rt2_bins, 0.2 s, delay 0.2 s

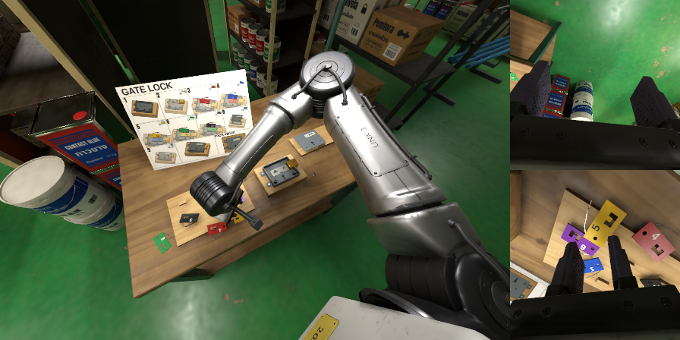R 395 -108 79, 6 -21 -98, -43 88 -22, 31. L 46 519 444, 0 0 -100, 0 100 0, 94. Base. Head -39 58. Camera 213 -44 582, 41 -34 -85, -64 -77 0

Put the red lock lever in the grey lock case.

0 125 151 129 124 119 173 153 128 128 128 128 128 128 0 128 128 128 128 128
